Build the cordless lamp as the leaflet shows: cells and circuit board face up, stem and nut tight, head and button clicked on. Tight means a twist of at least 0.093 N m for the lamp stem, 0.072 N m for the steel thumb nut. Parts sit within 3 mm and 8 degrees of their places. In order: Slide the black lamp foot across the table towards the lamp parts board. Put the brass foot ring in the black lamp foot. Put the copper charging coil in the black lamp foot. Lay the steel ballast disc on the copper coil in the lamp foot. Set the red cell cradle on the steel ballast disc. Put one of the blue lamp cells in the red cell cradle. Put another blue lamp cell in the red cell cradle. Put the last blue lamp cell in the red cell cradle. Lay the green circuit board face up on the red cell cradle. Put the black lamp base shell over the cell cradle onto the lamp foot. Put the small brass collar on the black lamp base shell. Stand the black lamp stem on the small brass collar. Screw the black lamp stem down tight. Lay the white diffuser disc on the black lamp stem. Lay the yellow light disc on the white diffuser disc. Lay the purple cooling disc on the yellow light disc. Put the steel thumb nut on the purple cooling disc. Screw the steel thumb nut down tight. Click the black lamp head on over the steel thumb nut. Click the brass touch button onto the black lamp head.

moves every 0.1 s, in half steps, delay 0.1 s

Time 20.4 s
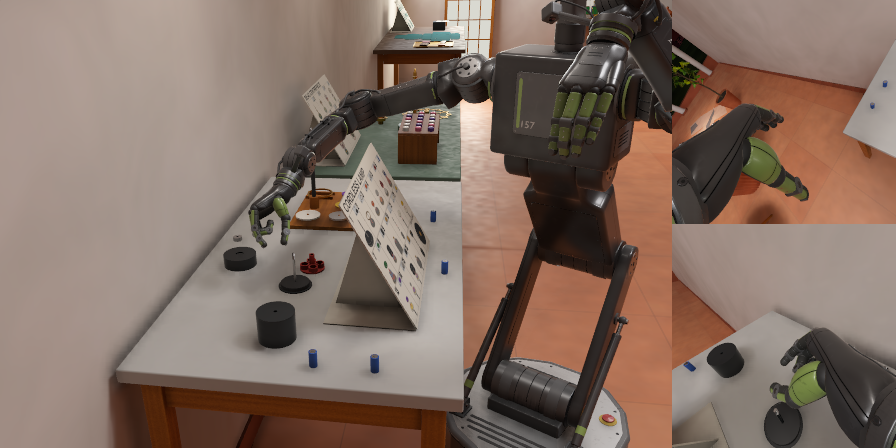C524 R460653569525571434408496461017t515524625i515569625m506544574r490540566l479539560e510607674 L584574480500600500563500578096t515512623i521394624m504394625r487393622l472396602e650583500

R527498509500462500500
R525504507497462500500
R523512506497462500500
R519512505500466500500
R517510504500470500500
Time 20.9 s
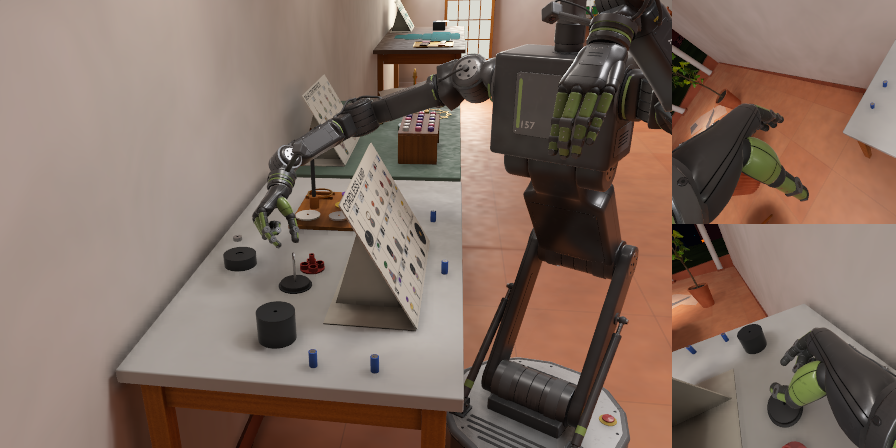C524 R465654571544570444424496435017t515524625i515569625m506544574r490540566l479539560e511612671 L584574480500600500563500578096t515512623i521394624m504394625r487393622l472396602e650583500

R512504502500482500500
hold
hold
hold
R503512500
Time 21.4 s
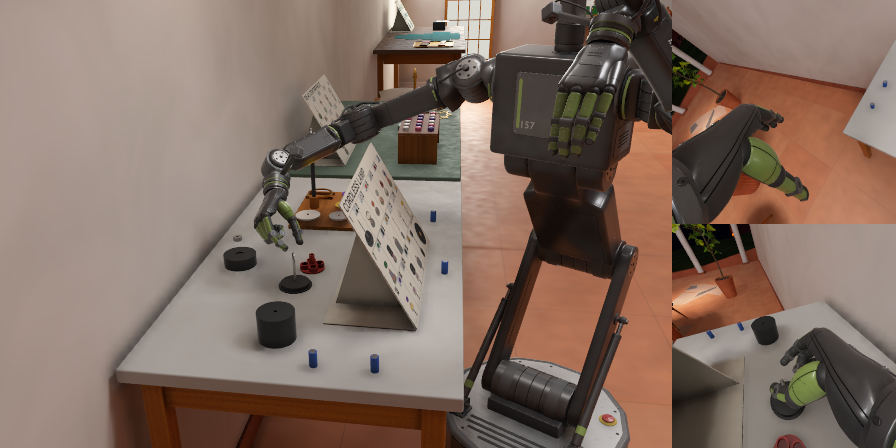C524 R468656572552570451434496425017t515524625i515569625m506544574r490540566l479539560e511615667 L584574480500600500563500578096t515512623i521394624m504394625r487393622l472396602e650583500

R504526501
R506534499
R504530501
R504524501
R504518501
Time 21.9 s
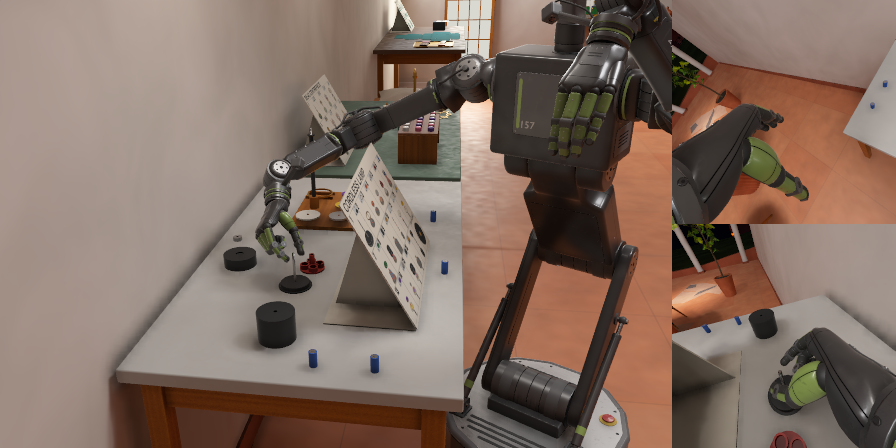C524 R468664572552570451434496425017t515524625i515569625m506544574r490540566l479539560e512618666 L584574480500600500563500578096t515512623i521394624m504394625r487393622l472396602e650583500

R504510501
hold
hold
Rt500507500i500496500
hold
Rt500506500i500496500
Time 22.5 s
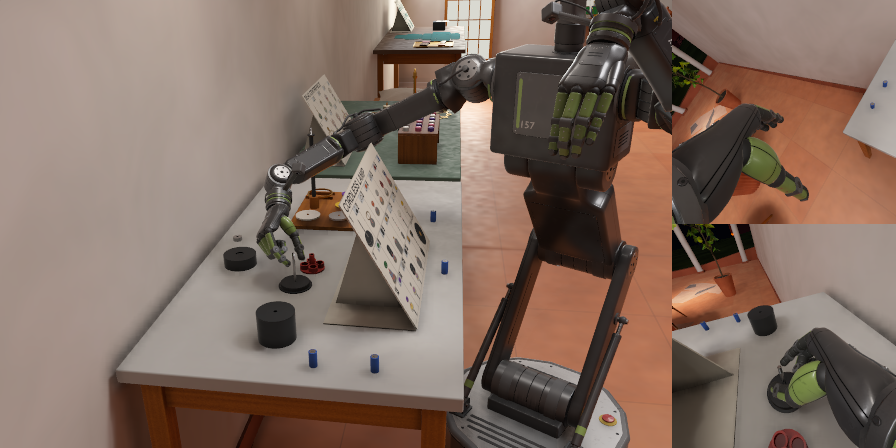C524 R468666572552570451434496425013t515527625i515568625m506543574r490540566l479539560e512619665 L584574480500600500563500578096t515512623i521394624m504394625r487393622l472396602e650583500

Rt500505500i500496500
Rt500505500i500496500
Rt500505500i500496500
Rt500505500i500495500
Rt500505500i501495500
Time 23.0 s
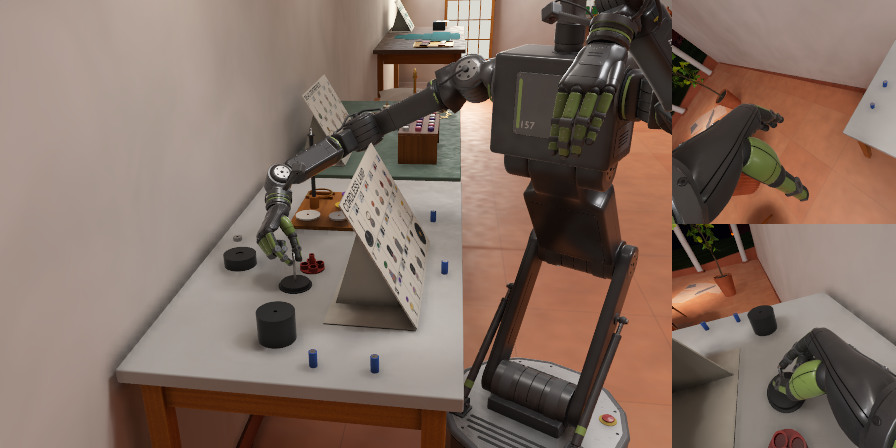C524 R468666572552570451434496425002t515536625i515562625m506543574r490540566l479539560e512619665 L584574480500600500563500578096t515512623i521394624m504394625r487393622l472396602e650583500

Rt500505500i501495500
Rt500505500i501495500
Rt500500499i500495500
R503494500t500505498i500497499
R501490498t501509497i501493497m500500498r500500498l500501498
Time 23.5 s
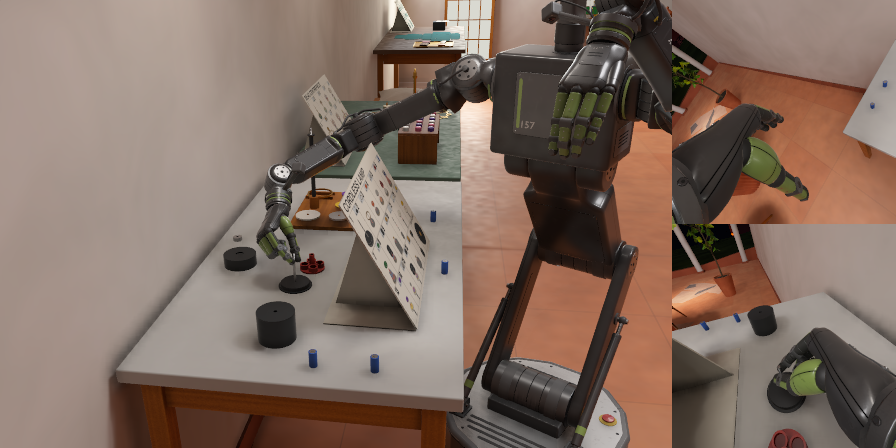C524 R468666572552570451434496425000t515539625i516557626m506543574r490540566l479539560e512619665 L584574480500600500563500578096t515512623i521394624m504394625r487393622l472396602e650583500

R500484500t501513496i502491496m500500497r500500497l501500497
R500478500m500500497l501500497
Rt501508497i501495498m500500497r500500497l501500497
R502492501t500501500i499500500m500500497r500500497
Rt500501500i499500500m500500497l500500498
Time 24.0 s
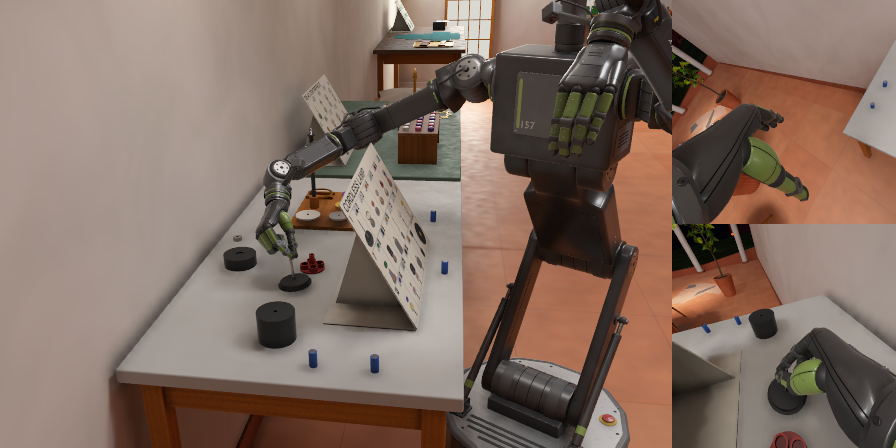C524 R468663572551570451434496425000t515545623i517553624m506544570r491540562l479539556e512618665 L585574480500600500563500578096t515512623i521394624m504394625r487393622l472396602e650583500

Ri500499500m500500497r499501498l500501499
hold
Rm500500499l500501500
Rr500501500
R502498501i500498499
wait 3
R507500498499502502500
R511504493500504503500
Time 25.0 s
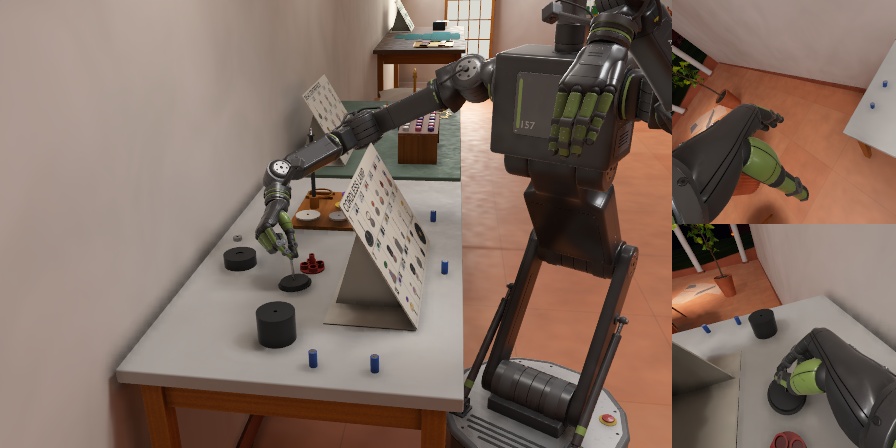C524 R468663572552570451434496425000t515543624i516554624m506544567r490541560l479541554e512618665 L584574480500600500563500578096t515512623i521394624m504394625r487393622l472396602e650583500

R512508492502506504500
R511512493507506508500
R508522496514506514500
R507532498521506522500t500504499i500498500
R507538498523506526500t501505498i501496499
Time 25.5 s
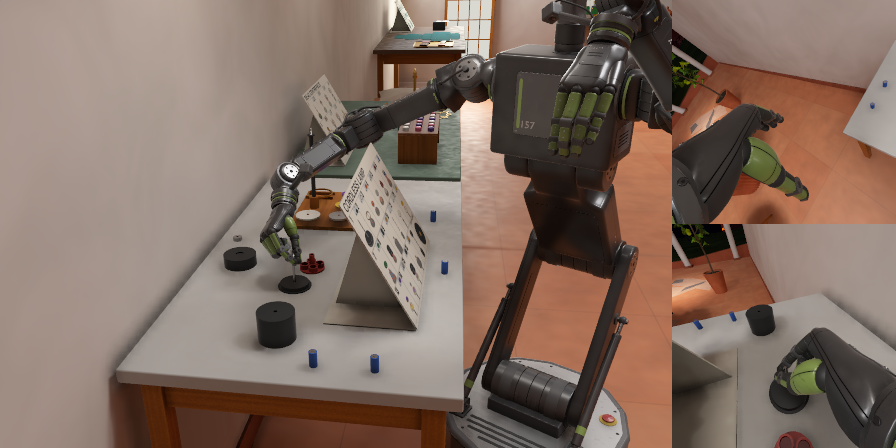C524 R470667570545576452431496428000t515543624i516554625m506544567r490541560l479541554e512617667 L584574480500600500563500578096t515512623i521394624m504394625r487393622l472396602e650583500

R507538498524506524500t501506498i501495498m500500499r500501499l500500499e490478497
R502526501518510519500t501507498i501494498m500501498r500501498l500500498
R495514509513516513500t501508497i501493497m500500497r500501498l500501498
R490506515508522506500t501509496i501492497m500500497r500501498l500501498
R485502519503524503500t500505498i501497499m500501498r500501498
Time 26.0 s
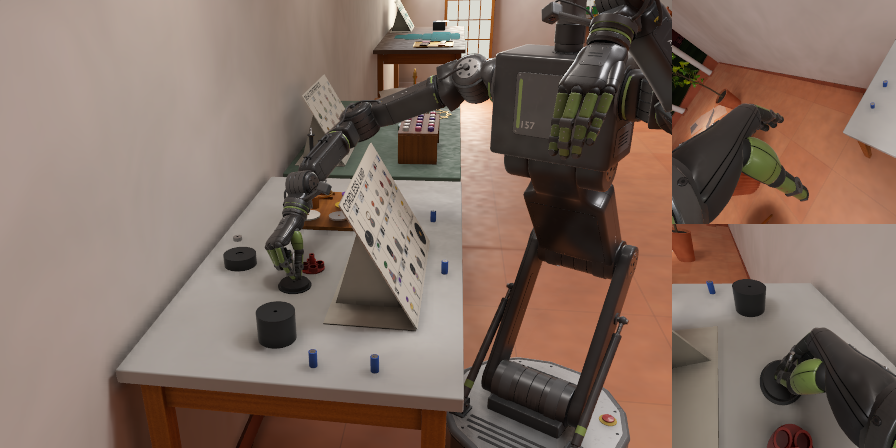C524 R469676571526590464425495434000t516546623i517551624m506544565r490542558l478541553e510613668 L585574480500600500563500578096t515512623i521394624m504394625r487393622l472396602e650583500

R484500520502526501500t500502500i500498500m500501499
R484498520502526501500t500502500i500499500m500500501r500499501l501499501
R482496519502526501500m500499503r500499502l501499502
R482496522502526501500r500499503
R485498521502526501500i500498499m500500502l500500502
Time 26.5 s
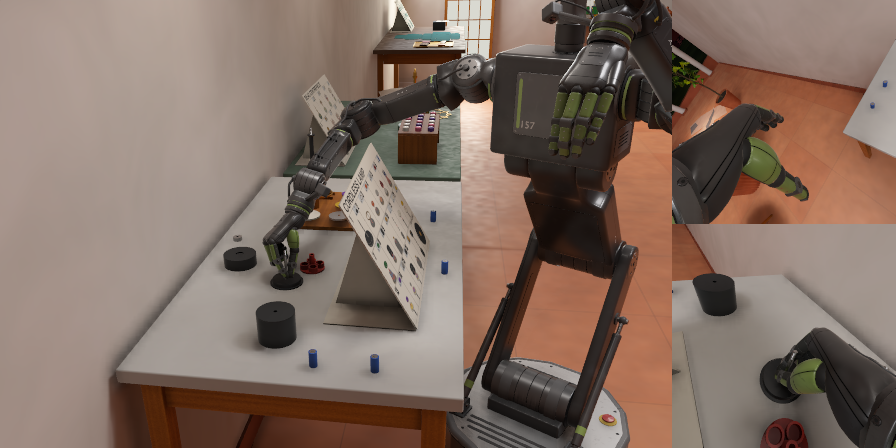C524 R464677575516591462412495453000t516544624i517554625m506544565r490542558l479541553e511612671 L585574480500600500563500578096t515512623i521394624m504394625r487393622l472396602e650583500

R487498523502526501500
R490498525500522500500m500500501
R492498529499518502500
R493496531499516502500
R496496530500516500500
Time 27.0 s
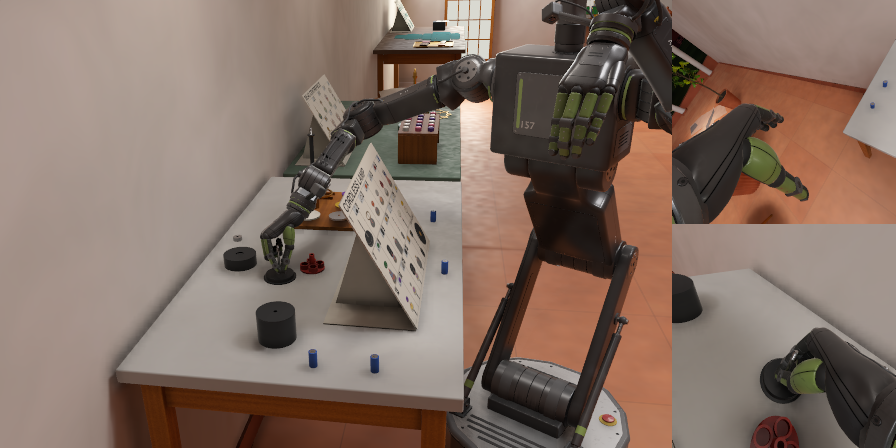C524 R460677582506591459404494472000t516545624i517553624m506544567r490542560l478541554e513613675 L584574480500600500563500578096t515512623i521394624m504394625r487393622l472396602e650583500

R498496532501518498500
R498496532500516500500
R499498533500516500500
R502498532502516501500
R502496535502516501500
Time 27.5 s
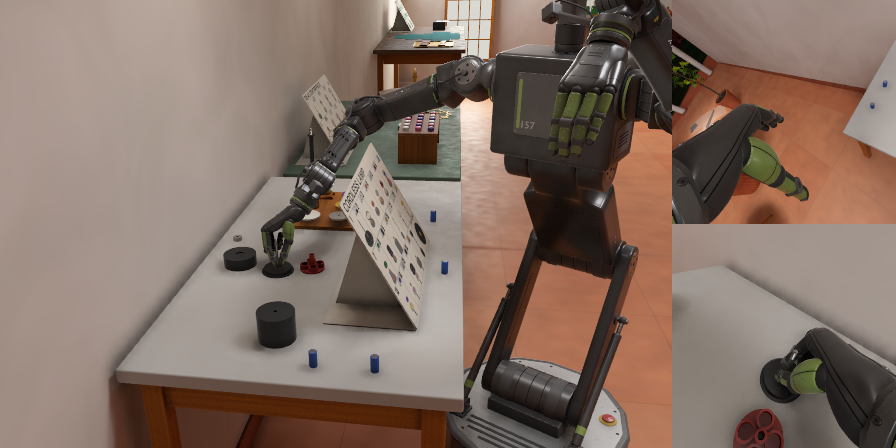C524 R458676590500591459401495487000t516545624i516554625m506544567r490542560l478541554e514612680 L584574480500600500563500578096t515512623i521394624m504394625r487393622l472396602e650583500

R504496537500516500500
R505496538500518500500
R510496539500518500500
R511496537500516500500
R511496537500516500500
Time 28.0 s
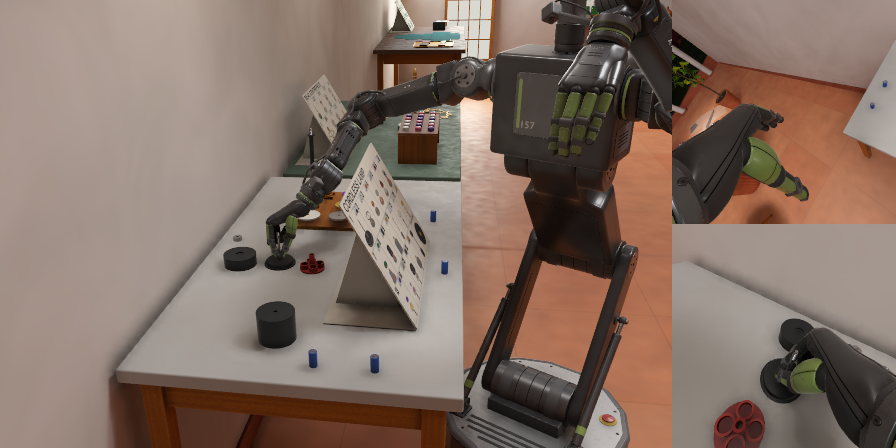C524 R459676600494591460400494503000t516545624i517553624m506544567r490542560l478541554e516609685 L584574480500600500563500578096t515512623i521394624m504394625r487393622l472396602e650583500

R511498537500516500500
R510498539500516500500
R513498538500518500500
R514498537500516500500
R512498536500514500500
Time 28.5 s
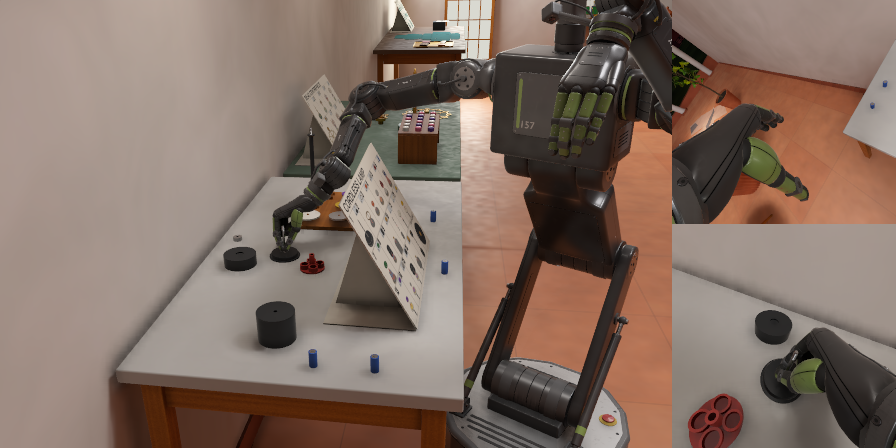C524 R461676610487591461402494519000t516546624i517553624m506544567r490542560l478541554e517604690 L584574480500600500563500578096t515512623i521394624m504394625r487393622l472396602e650583500

R511498534497510500500
R514498534496510502500
R515498533496510502500
R515498533497510500500
R514500534497508500500
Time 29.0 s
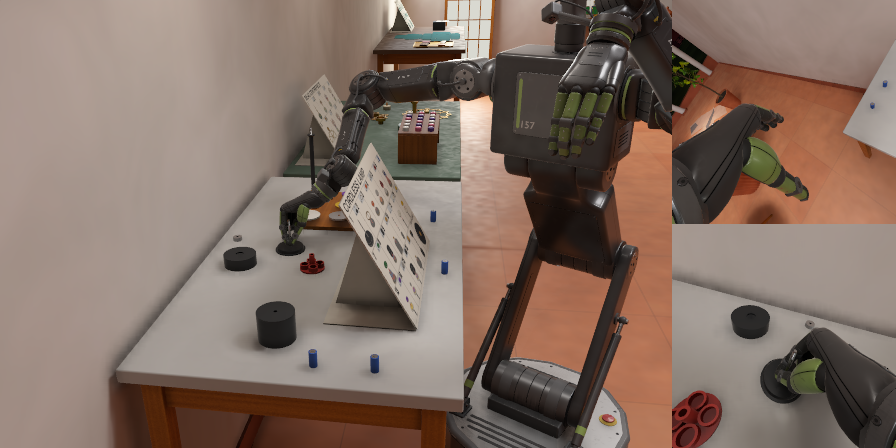C524 R463676618482590460405494529000t516545624i516553624m506544567r490542560l478541554e517597693 L584574480500600500563500578096t515512623i521394624m504394625r487393622l472396602e650583500

R514500534496508502500
R515498533496508502500
R515498533496508502500
R513500528497508500500
R509498518
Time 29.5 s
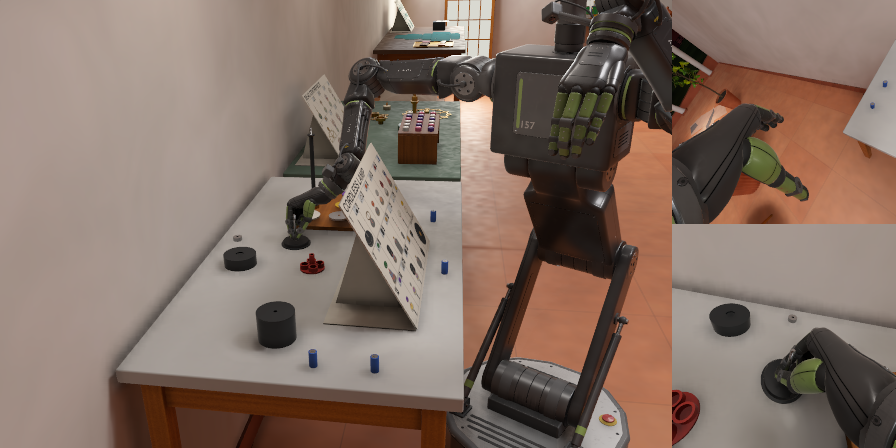C524 R466676627478588458407494537000t516545624i517553624m506544567r490542560l478541554e517588695 L584574480500600500563500578096t515512623i521394624m504394625r487393622l472396602e650583500

R504498508500502500500
R503498503
hold
E498500
E484500
E456500
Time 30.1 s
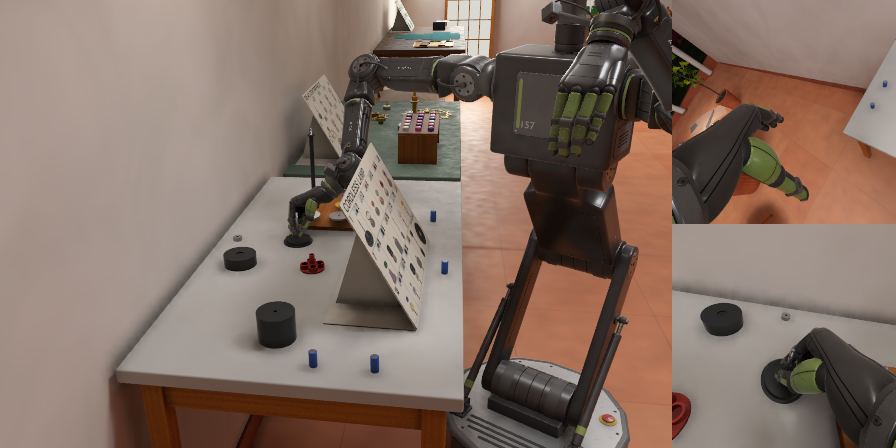C524 R467677629477588458408495539000t516545624i517553624m506544567r490542560l478541554e517587695 L584574480500600500563500578096t515512623i521394624m504394625r487393622l472396602e650583500

E422500
E390500
E367500
Rt499502499 E357500
E362500
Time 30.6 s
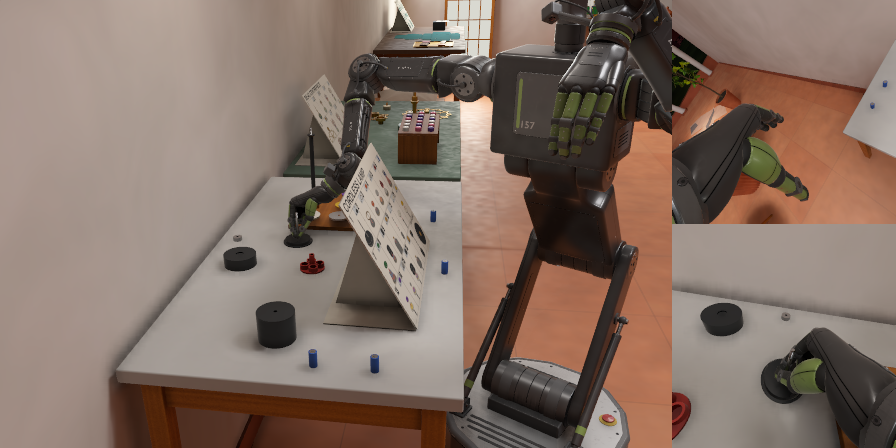C524 R467677629477588458408495539000t516545624i517553624m506544567r490542560l478541554e517587695 L584574480500600500563500578096t515512623i521394624m504394625r487393622l472396602e650583500

E379500
E408500
E444500
hold
hold
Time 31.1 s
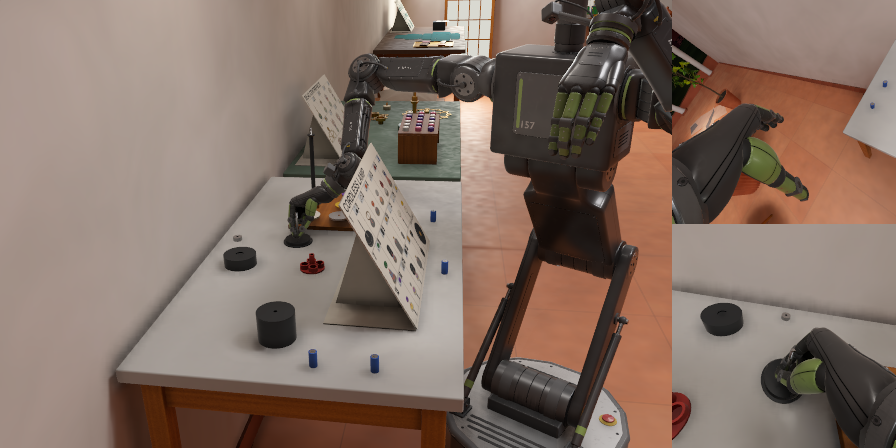C524 R467677629477588458408495539000t516545623i517553624m506544567r490542560l478541554e517587695 L584574480500600500563500578096t515512623i521394624m504394625r487393622l472396602e650583500

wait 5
Rt499503499i500497499
Rt500504499i501496499m500500499r500500499l500500499
Rt500505498m500500498r499500498l500500498
Rt500506498i501495499m500500497r499501497l500501498
Rt500507497i501494498l500501498
Rt499505498i500495498m500501498r500501498
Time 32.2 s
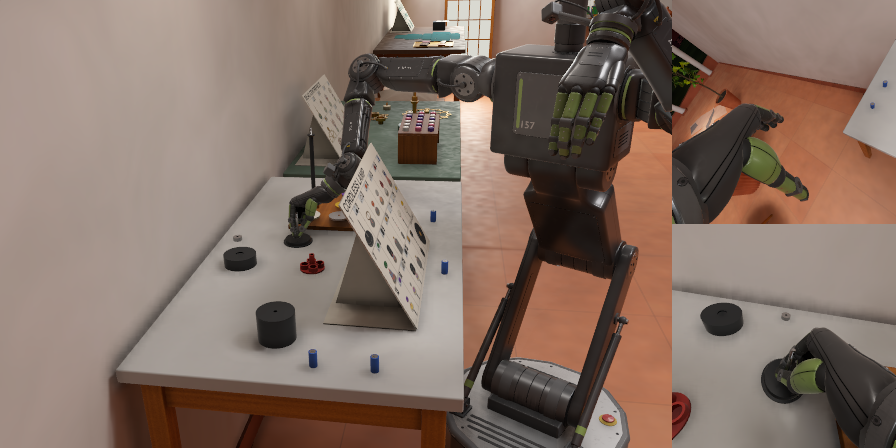C524 R467677629477588458408495539000t516546623i517552625m506544565r490542558l478541552e517587695 L584574480500600500563500578096t515512623i521394624m504394625r487393622l472396602e650583500

Rt499504498i500496498e500502500
Rt500503499i500497499e500502500
Rt500502499i500498499m500499501r500499501l501499501e500502500
Rt500502500i500498500m500499502r500499502l501499502e536558537
Ri500498499m500499503r500499503e557588551
Re576604562
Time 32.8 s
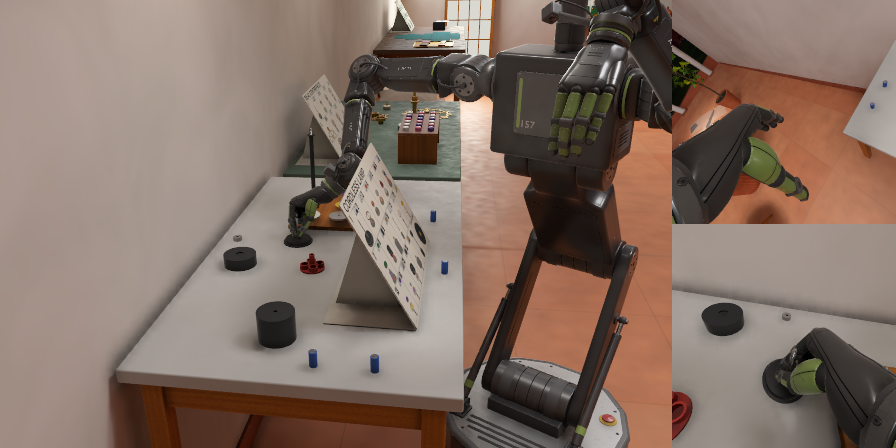C524 R467677628478588458408495538000t515545623i516554625m506544565r490542557l478541552e517589695 L584574480500600500563500578096t515512623i521394624m504394625r487393622l472396602e650583500

Rt500503499i501494498e589616562
Rt500504498i501492497m500500499r500500499e586610543
Rt500507497l500500499e564590516
Rt500507497i501493497m500501498r500501498l500501498e556582500
Rt500503499i500498499e555580493
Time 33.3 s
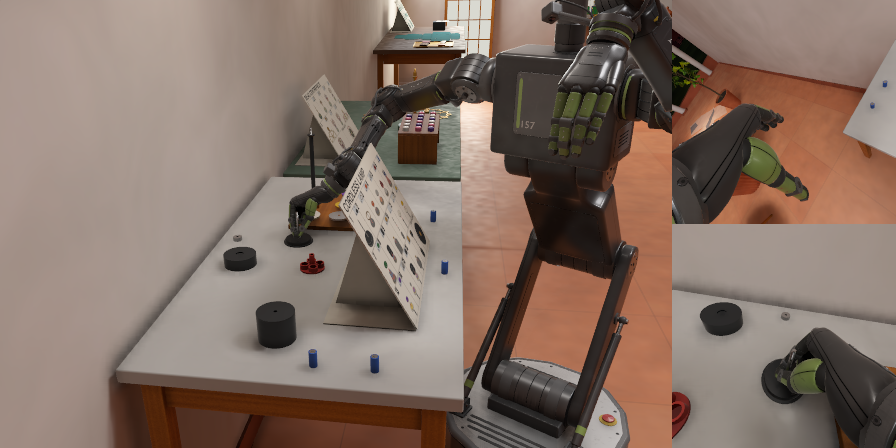C524 R467677629478588458408495539000t516546623i517552624m507544566r490542559l478541553e534612705 L584574480500600500563500578096t515512623i521394624m504394625r487393622l472396602e650583500

Rt500501500i500499500m500499500r500501500l501500500e556580484
Rm500499501r500499501l501499502e555580476
Rm500499502r500499502e554576468
Re553572460
Rr500500501l500500501e552570452
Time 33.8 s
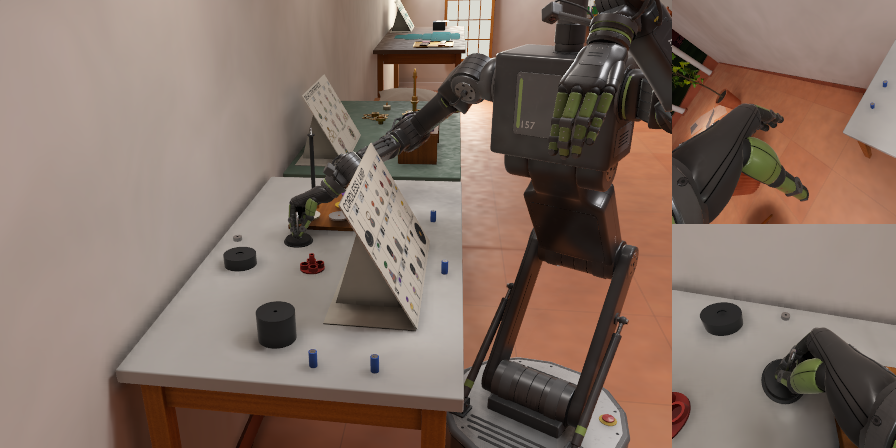C524 R467677629478588458408495539000t515544624i516554625m507544566r490542559l479540554e552637698 L584574480500600500563500578096t515512623i521394624m504394625r487393622l472396602e650583500

Rm500500501e550566446
Rt501505498i501496498e547562439
Rt501506498i501494498m500500499e545558433
Rt501508497i501493497r500500499l500500499e533544442
Rt501508497i501492497m500500497r500501498l500501498
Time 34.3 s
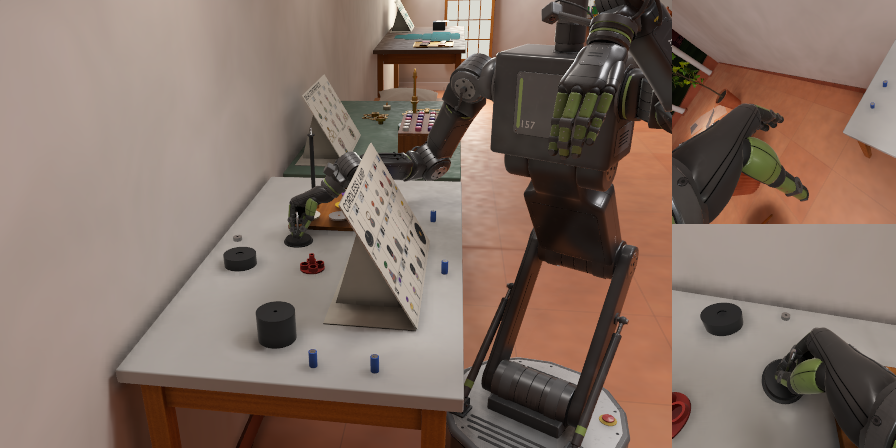C524 R467677629477588458408495539000t515544624i516555625m507544567r490542560l478540554e562650685 L584574480500600500563500578096t515512623i521394624m504394625r487393622l472396602e650583500

Rt501509497i501491497r500501497
Rm500501498l500501498
Rm500501498r500501498
hold
Rt501504498i501495498m500500501r500500501l500500501
Rt501491500i500507500m500498504r500498504l501498503
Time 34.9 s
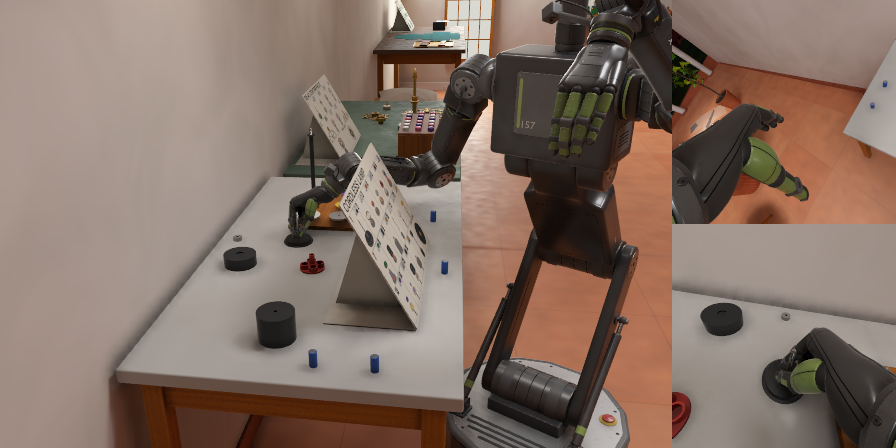C524 R467677629477588458408495539000t515544624i516554625m507545563r490543556l478542551e564653682 L585574480500600500563500578096t515512623i521394624m504394625r487393622l472396602e650583500

Rt501478500i499517500m500500506r500498507l500499505
Rt500477501i498519501m500499508r500499504l501498506
Ri499514500
Rr500500502l501499503
Rt500496500i500502500m499500502
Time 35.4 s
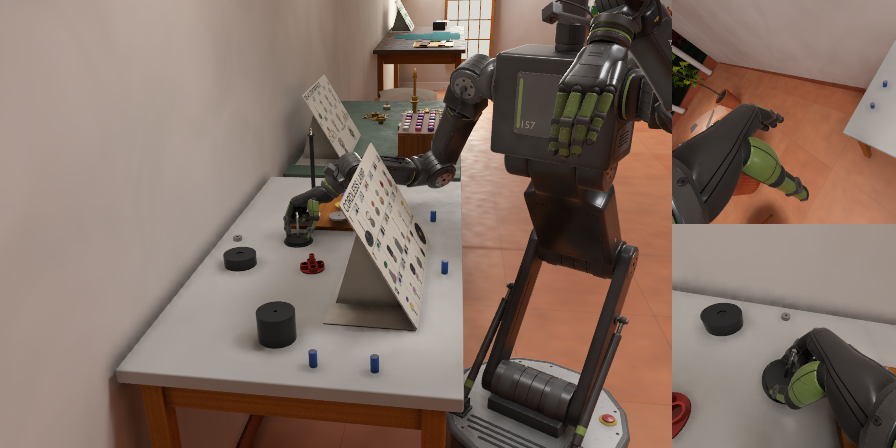C524 R467677629477588458408495539022t515522625i515573625m507543573r490541562l479539558e564653682 L585574480500600500563500578096t515512623i521394624m504394625r487393622l472396602e650583500

hold
Rm500500501r500500502
hold
R502476499t500501500
R502448499r500499501
R500426500
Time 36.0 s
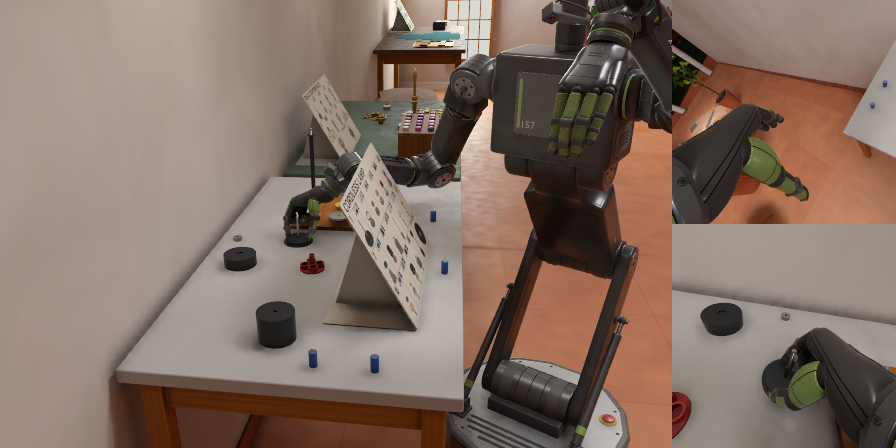C524 R467674629477588458408495539025t515519625i515575626m506543574r490541565l479539559e562652682 L584574480500600500563500578096t515512623i521394624m504394625r487393622l472396602e650583500

R502420499
R502414499
R503410497502498499500e449476507
R509404505507496497500
R516400518511494496500
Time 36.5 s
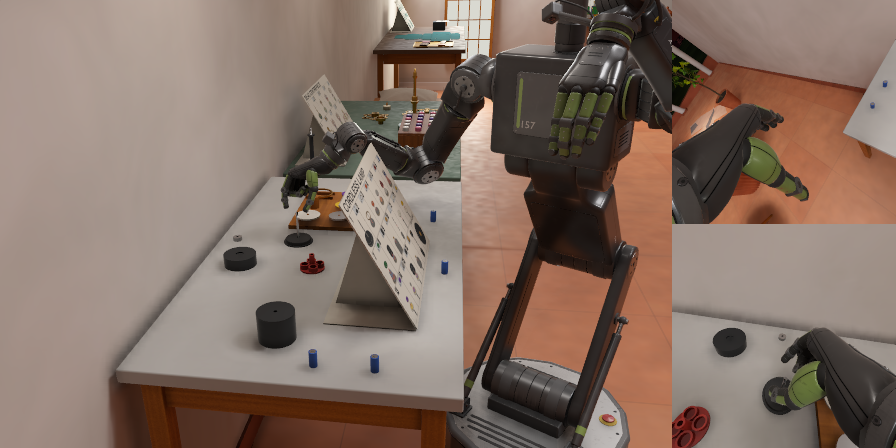C524 R467654629477588459408494539024t515520625i515575626m506543574r490540566l479539559e554649683 L585574480500600500563500578096t515512623i521394624m504394625r487393622l472396602e650583500

R534426543511494496500
R553462569511494496500
R566488586511494496500t500499500
R569496589509494496500
R571500588509496496500e587500541
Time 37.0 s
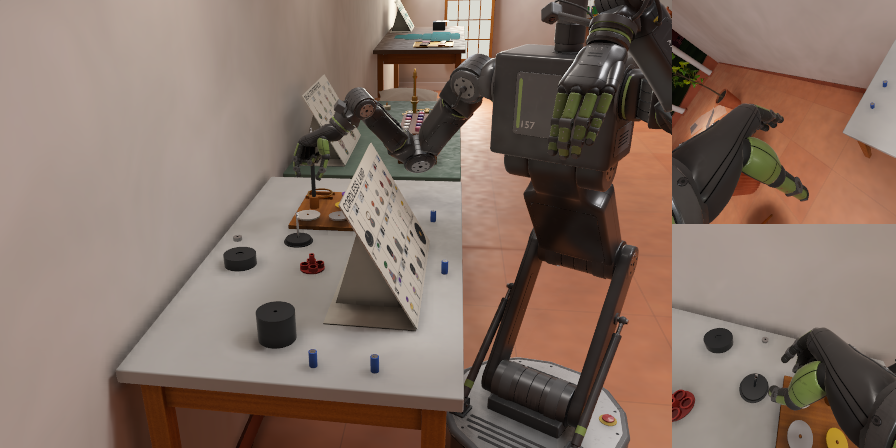C524 R477639642482593467406494533024t515520625i515575626m506543574r490540566l479539559e554644691 L584574480500600500563500578096t515512623i521394624m504394625r487393622l472396602e650583500

R569500589509496496500e592496537
R568502589509496496500e595494529
R566506590511496496500
R549516592511496496500
R527526597510494498500
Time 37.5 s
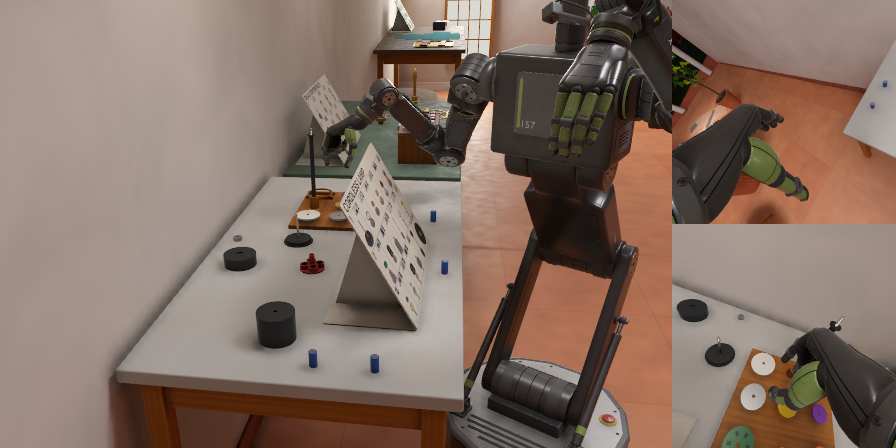C524 R495640666486596474404494529025t515519625i515575626m506543574r490540566l479539559e579643699 L585574480500600500563500578096t515512623i521394624m504394625r487393622l472396602e650583500

R495542592507496497500
R470554583506498498500
R452560575506498498500
R445562569506498498500
R441562564
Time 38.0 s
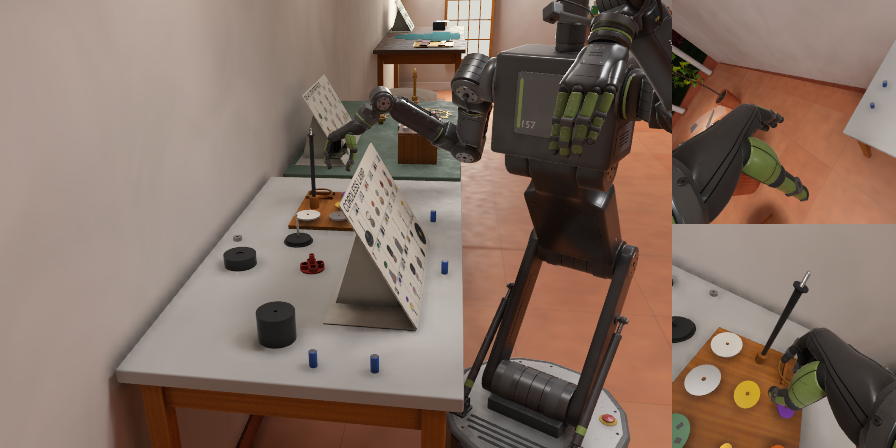C524 R493652690490597480403495525025t515519625i515575626m506543574r490540566l479539559e589641701 L585574480500600500563500578096t515512623i521394624m504394625r487393622l472396602e650583500

R439562565504500500500
R451550550512496497500
R470534527520492492500
R486522508524490490500
R495514498524490490500
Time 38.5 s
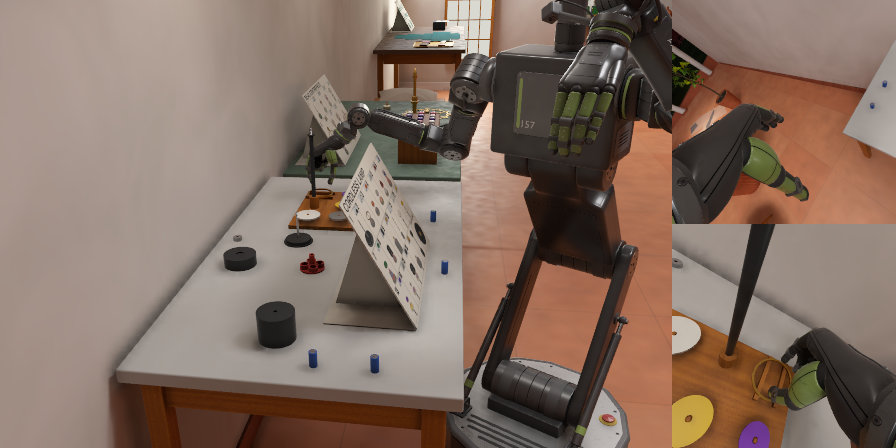C524 R480667705494599488402497521025t515519625i515575626m506543574r490540566l479539559e579639703 L584574480500600500563500578096t515512623i521394624m504394625r487393622l472396602e650583500

R500506496517492493500
R501500497
hold
hold
hold
hold
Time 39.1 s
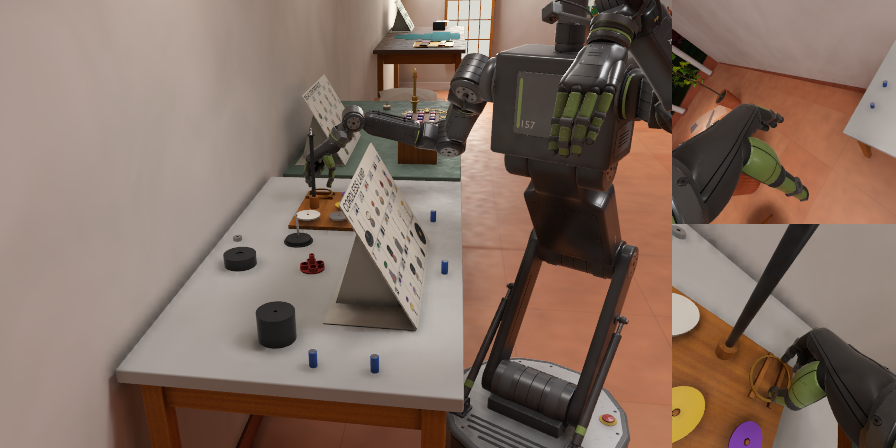C524 R479669705500600500401500515025t515519625i515575626m506543574r490540566l479539559e577637705 L585574480500600500563500578096t515512623i521394624m504394625r487393622l472396602e650583500

hold
R503498497
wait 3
Rt500499500i500502500m500500502
Rt500491501i501511502m499502516
Rt500480501i504521501m498514536
Rt500473499i507526499m499545547
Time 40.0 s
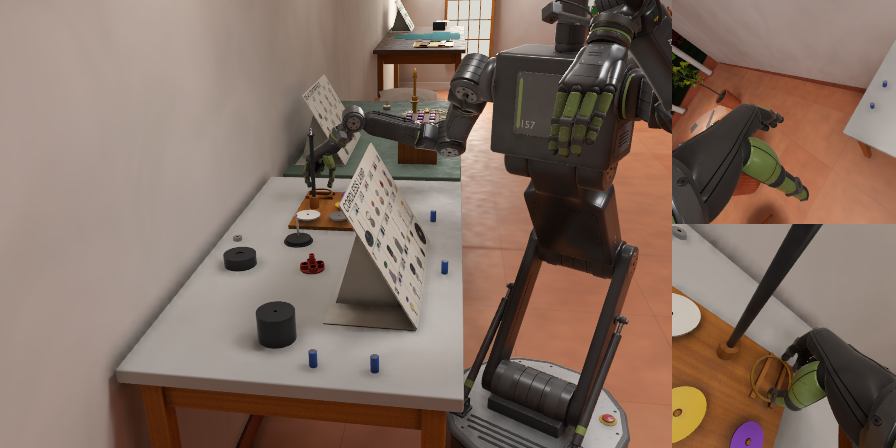C524 R479669705500600500401500515034t515514625i516582627m506543584r490540566l479539559e577638705 L585574480500600500563500578096t515512623i521394624m504394625r487393622l472396602e650583500

Rt500478497i506519497m500553534
Ri505511498m502547514
Rm502526501
hold
Rt500499500
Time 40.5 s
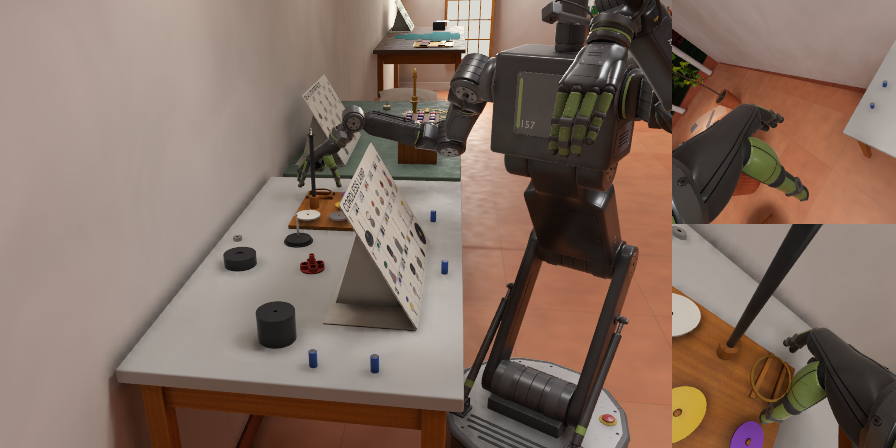C524 R479669705500600500401500515096t515488623i524604625m507606626r490540566l479539559e577638705 L585574480500600500563500578096t515512623i521394624m504394625r487393622l472396602e650583500

Rm500501500
hold
hold
R498504501t500505502i500496501m500495500
R496512500
R497516499t500504501i500497500
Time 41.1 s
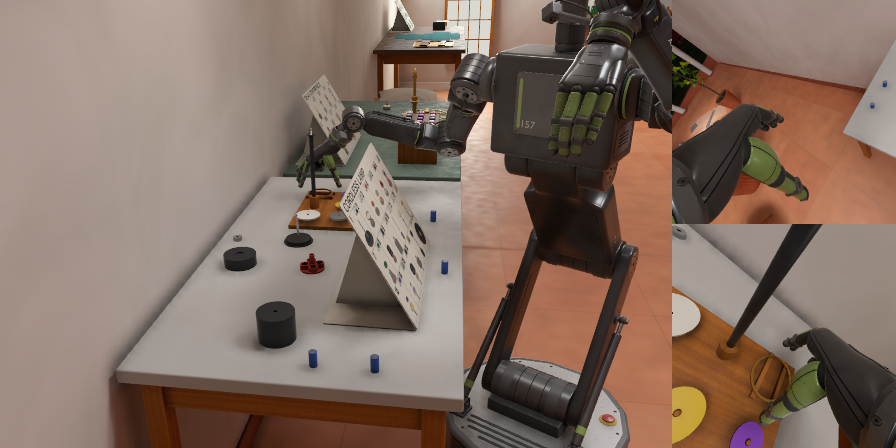C524 R479669705500600500401500515096t515489623i523603625m507606625r490540566l479539559e577638705 L585574480500600500563500578096t515512623i521394624m504394625r487393622l472396602e650583500

R499516498t500503501i500504499m499500500
R502518499t500507501i500503499m500498500r500500498l500500499
R502518499t500501500i501505498m500499500r499500500l500500501
R497512499t500504501i500501500m500497500r500500499l500500499
R492506501t500497499i500500499m500499500r500500501l500500501
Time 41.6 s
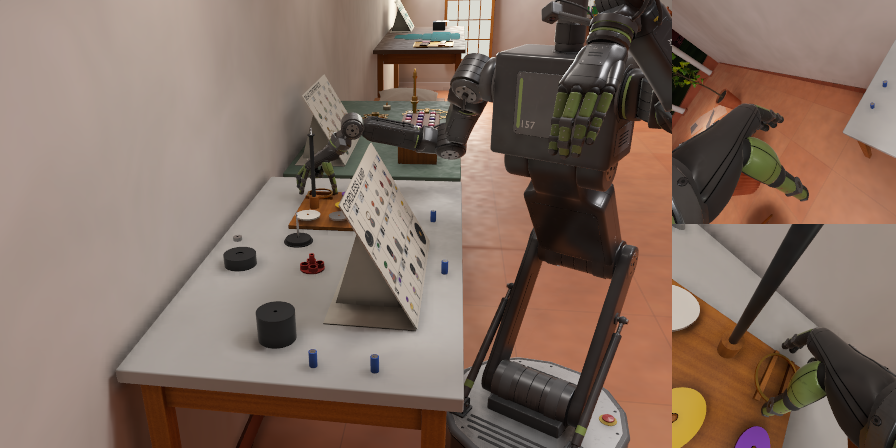C524 R478675705500600499401500515088t515497625i523600626m506601625r490540565l479539559e577639703 L585574480500600500563500578096t515512623i521394624m504394625r487393622l472396602e650583500

hold
R498498501
hold
Rt500505500i500494500m500495500
hold
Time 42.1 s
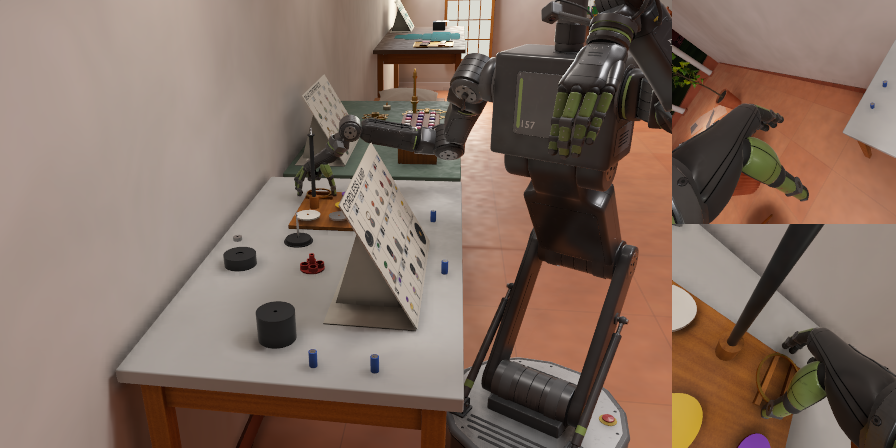C524 R477676705500600500401500515091t515494624i523600625m506600625r490540566l479539560e576639703 L584574480500600500563500578096t515512623i521394624m504394625r487393622l472396602e650583500

Rt500505500i500494500m500495500
Rt500505500i500496500m500495500
Rt500501500i500499500m500499500
Rt500506501i500496501m500497500r500500499l500500499
Rt499500500i500499500m501500500r499500500l501500500
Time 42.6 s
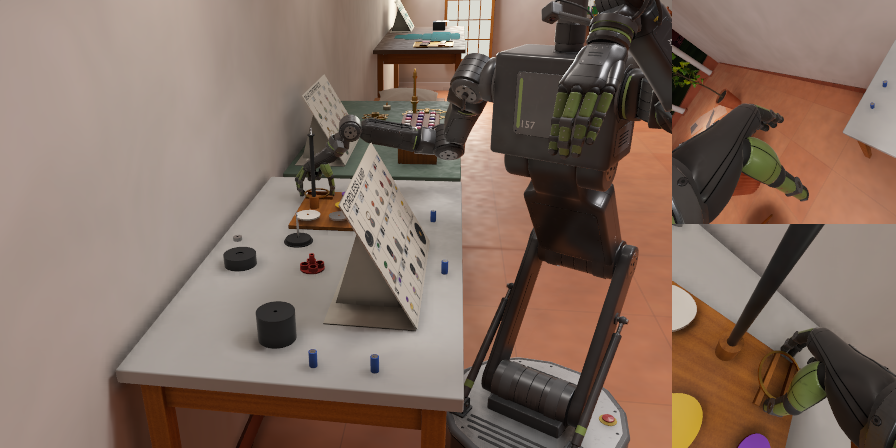C524 R477676705500600500401500515076t515501624i523591625m506593625r490540566l479539560e576639703 L585574480500600500563500578096t515512623i521394624m504394625r487393622l472396602e650583500

Rt500505500i500497500m500497500r500500499l500500499
Rt500508500i500495500m500496500r500500497l501500497
hold
Rt500508500i500495500m500496499r500500497
Rt501508500i500495500r500500497l501501497
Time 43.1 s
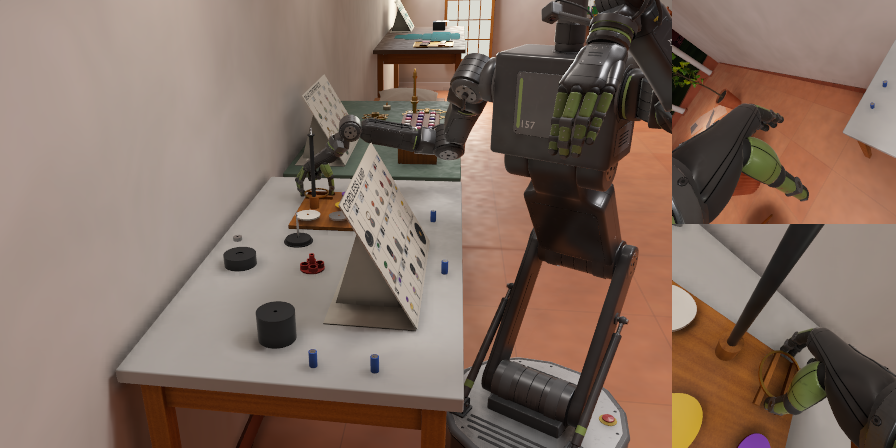C524 R477676705500600500401500515072t515504625i524590625m506591625r490540563l479539557e576639703 L585574480500600500563500578096t515512623i521394624m504394625r487393622l472396602e650583500

R502494499m500496500
R502490499t501509500r500500497
R502484499r500501497l500500498
R502480499
R502482499
